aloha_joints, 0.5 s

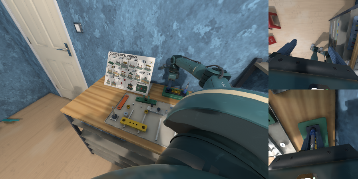R joints 49 75 -49 48 82 -85 -56, 376 -692 900, 0 0 -100, 44 -90 0, 18. L joints 98 75 -79 129 94 -99 63, 365 301 1076, 17 3 -98, 17 -99 0, 110. Torso joints 416. Base. Head -42 38. Camera 93 -58 1356, 58 -53 -62, -67 -74 0
[1.703, 1.306, -1.373, 2.244, 1.646, -1.727, 1.108, 1.00, 0.855, 1.316, -0.855, 0.845, 1.436, -1.476, -0.978, 0.16, 0.416, 0.000, 0.000, 0.000, -0.734, 0.666]

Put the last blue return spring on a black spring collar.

[1.703, 1.306, -1.373, 2.244, 1.646, -1.727, 1.108, 1.00, 0.851, 1.314, -0.855, 0.844, 1.436, -1.471, -0.978, 0.31, 0.416, 0.000, 0.000, 0.000, -0.732, 0.666]
